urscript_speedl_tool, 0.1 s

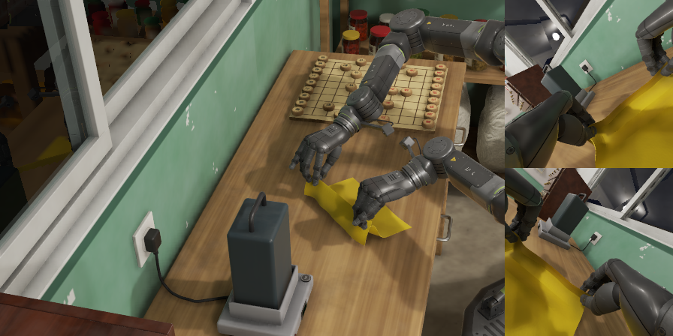R 73 1096 1512, -38 87 -32, -66 -50 -56, 0, tips 15 34 124, 24 49 125, 3 50 126, -12 47 122, -28 88 110. L 163 1095 1355, -47 87 -16, 82 50 30, 0, tips 14 -36 125, 18 -50 125, 4 -47 125, -12 -47 122, -28 -88 110. Camera 1153, -4 57 82, 100 7 0

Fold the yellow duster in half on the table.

speedl(in_tool([0.005, -0.061, 0.012, 0.00, 0.00, 0.00]), a=5) # right
rq_move(255) # right
set_thumb([0.000, 0.000, 0.000]) # right
set_index([0.000, 0.000, 0.000]) # right
set_middle([0.000, 0.000, 0.000]) # right
set_ring([0.000, 0.000, 0.000]) # right
set_little([0.000, 0.000, 0.000]) # right
speedl(in_tool([0.009, 0.061, 0.014, 0.03, -0.02, 0.01]), a=5) # left
rq_move(255) # left
set_thumb([0.000, 0.000, 0.000]) # left
set_index([0.000, 0.000, 0.000]) # left
set_middle([0.000, 0.000, 0.000]) # left
set_ring([0.000, 0.000, 0.000]) # left
set_little([0.000, 0.000, 0.000]) # left
